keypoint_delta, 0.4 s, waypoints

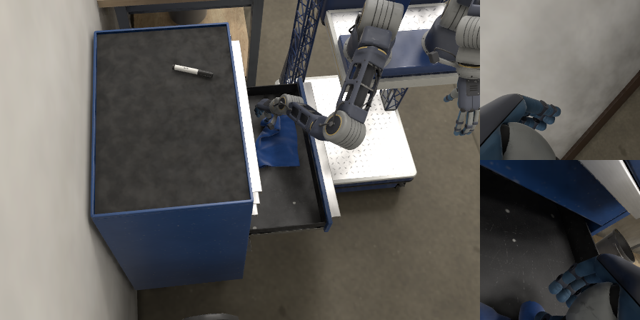R 146 1695 1086, 0 100 0, -71 0 71, 23, tips 13 23 104, 18 58 105, 3 59 105, -10 61 102. L 579 1082 710, 0 100 0, -12 0 99, 81, tips 13 10 103, 18 -89 104, 3 -89 105, -11 -90 102. Camera 1745, 3 88 47, 100 -3 0

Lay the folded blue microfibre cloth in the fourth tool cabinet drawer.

R500508500504500496496500504t499495501i500503501m500502500r500500500 L500500500499500500499500500
